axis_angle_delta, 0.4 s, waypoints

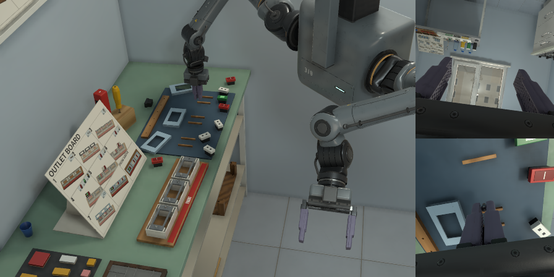R 144 -658 92, 0 0 -100, -65 76 0, 8. L 511 431 420, 66 56 -50, -64 77 0, 94. Base. Camera 1165 1009 1403, -42 -66 -62, -81 58 -7

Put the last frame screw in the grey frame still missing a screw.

right position: 9.7 11.2 -0.1; rotation: -0.02 0.10 -0.99 0.7; gripper: 0.0
left position: 0.0 0.0 0.0
base: 0.0 0.0 0.0
